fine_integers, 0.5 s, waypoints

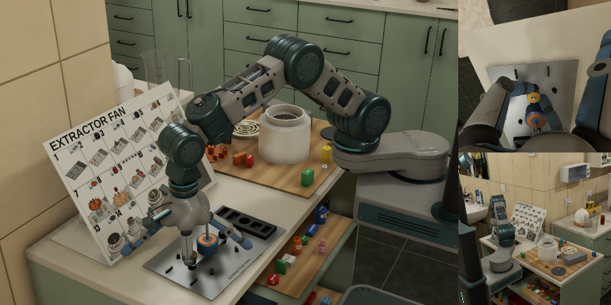R 392 529 46, 0 0 -100, 58 -82 0, 17, tips 0 -14 155, 129 0 133, 0 22 159, -125 0 136. Base. Camera -176 1286 797, 46 -75 -47, -86 -51 -1
39219,52859,4577,29901,9510,-3,1721,0,-1426,15547,12871,0,13337,0,2195,15870,-12524,0,13650,0,0,0

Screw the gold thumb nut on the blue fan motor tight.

39108,52493,4571,29877,9434,-69,8483,0,-5735,16533,10654,0,15055,0,6363,16463,-10470,0,15187,0,0,-5
